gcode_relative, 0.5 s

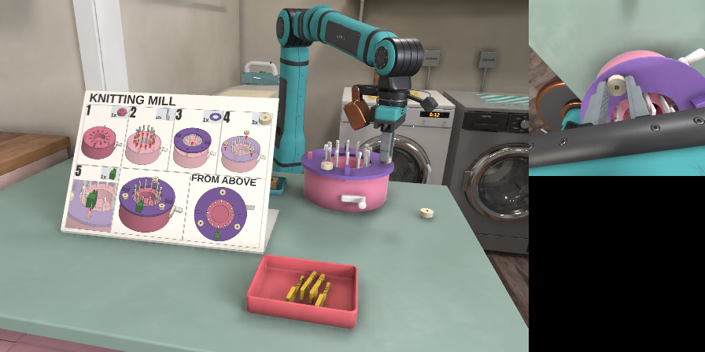R 549 306 113, 0 0 -100, 95 -30 0, 24. Camera 1497 213 399, -92 -20 -35, -21 98 1

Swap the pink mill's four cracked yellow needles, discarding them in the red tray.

G91 G1 X0.3 Y-0.3 Z4.3 A0.0 B0.0 C0.0 S39.1
